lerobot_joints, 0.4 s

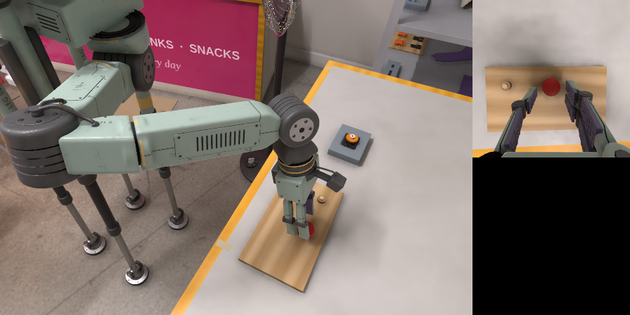R joints 68 106 -89 117 -87 76 50, 713 -70 52, 24 -3 -97, 0 -100 3, 51. Torso joints 560. Base. Camera 782 -467 664, -33 58 -74, 87 49 -1
{"j1.pos": 67.9, "j2.pos": 106.4, "j3.pos": -88.9, "j4.pos": 116.8, "j5.pos": -86.9, "j6.pos": 75.9, "j7.pos": 50.3, "grip.pos": 42, "t1.pos": 559.9, "forward.pos": 0.0, "left.pos": 0.0, "turn_left.pos": 0.0}

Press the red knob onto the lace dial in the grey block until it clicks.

{"j1.pos": 61.5, "j2.pos": 105.3, "j3.pos": -91.1, "j4.pos": 105.1, "j5.pos": -77.6, "j6.pos": 83.5, "j7.pos": 43.0, "grip.pos": 38, "t1.pos": 559.9, "forward.pos": 0.0, "left.pos": 0.0, "turn_left.pos": 0.0}
